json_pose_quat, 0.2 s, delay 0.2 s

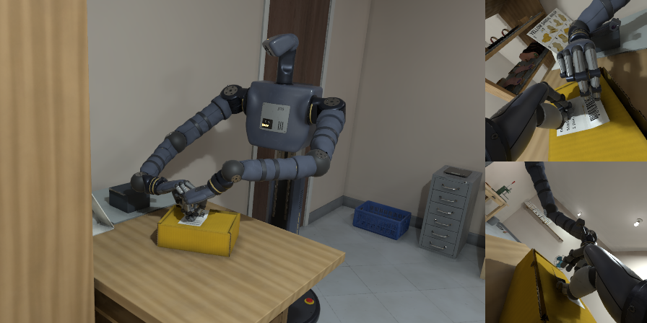R 578 -80 114, 4 78 -62, -16 62 77, 28, tips 14 24 125, 24 67 125, 7 67 125, -10 40 66, -22 39 59. L 636 -44 98, -6 -14 -99, -46 88 -10, 0, tips 15 -45 123, 24 -49 125, 6 -47 123, -10 -43 56, -22 -42 51. Base. Camera 1723 668 661, -86 -43 -27, -46 88 7
{"right": {"position": [0.578, -0.080, 0.114], "rotation": [0.054, -0.066, 0.899, 0.430], "gripper": 0.028, "thumb": [0.014, 0.024, 0.125], "index": [0.024, 0.067, 0.125], "middle": [0.007, 0.067, 0.125], "ring": [-0.010, 0.040, 0.066], "little": [-0.022, 0.039, 0.059]}, "left": {"position": [0.636, -0.044, 0.098], "rotation": [0.045, 0.235, -0.969, 0.063], "gripper": 0.000, "thumb": [0.015, -0.045, 0.123], "index": [0.024, -0.049, 0.125], "middle": [0.006, -0.047, 0.123], "ring": [-0.010, -0.043, 0.056], "little": [-0.022, -0.042, 0.051]}, "base": [0.000, 0.000, 0.000]}

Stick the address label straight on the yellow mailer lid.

{"right": {"position": [0.578, -0.080, 0.115], "thumb": [0.015, 0.025, 0.125], "index": [0.024, 0.068, 0.125], "middle": [0.007, 0.066, 0.125], "little": [-0.021, 0.039, 0.059]}, "left": {"position": [0.617, -0.047, 0.097], "rotation": [0.086, 0.171, -0.974, 0.125], "thumb": [0.017, -0.063, 0.114], "index": [0.021, -0.040, 0.121], "middle": [0.005, -0.040, 0.119]}}
